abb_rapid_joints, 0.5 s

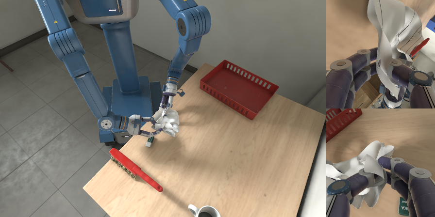R joints 75 -19 47 98 -54 -43, 551 175 58, 8 92 -39, 94 -20 -28, 0, tips 0 -6 146, 12 4 147, -12 4 146. L joints 85 19 112 143 -81 14, 455 220 48, 78 -34 -53, 62 30 72, 0, tips 0 7 147, 12 -5 148, -12 -5 148. Torso joints 689. Camera 997 153 799, -60 6 -80, 13 99 -2
T_ROB_R: MoveAbsJ [75.1,-19.4,47.2,97.6,-54.3,-43.2], vmax, fine, tool0;
T_ROB_R: g_MoveTo 0.0;
T_ROB_R: Set_thumb [0.0,-6.3,145.7];
T_ROB_R: Set_index [11.5,4.5,147.2];
T_ROB_R: Set_middle [-11.5,4.3,146.5];
T_ROB_L: MoveAbsJ [85.0,19.0,112.1,143.2,-80.9,14.4], vmax, fine, tool0;
T_ROB_L: g_MoveTo 0.0;
T_ROB_L: Set_thumb [0.0,6.7,147.2];
T_ROB_L: Set_index [11.5,-5.4,148.0];
T_ROB_L: Set_middle [-11.5,-4.7,147.7];
Set_torso [688.7];

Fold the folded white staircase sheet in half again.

T_ROB_R: MoveAbsJ [75.3,-19.5,47.5,97.8,-54.2,-43.4], vmax, fine, tool0;
T_ROB_R: g_MoveTo 0.5;
T_ROB_R: Set_thumb [0.0,10.2,137.0];
T_ROB_R: Set_index [11.5,-10.3,140.6];
T_ROB_R: Set_middle [-11.5,-7.1,140.8];
T_ROB_L: MoveAbsJ [85.1,19.3,112.7,143.0,-81.0,14.0], vmax, fine, tool0;
T_ROB_L: g_MoveTo 38.0;
T_ROB_L: Set_thumb [0.0,31.8,146.0];
T_ROB_L: Set_index [11.5,-29.7,146.8];
T_ROB_L: Set_middle [-11.5,-32.1,147.4];
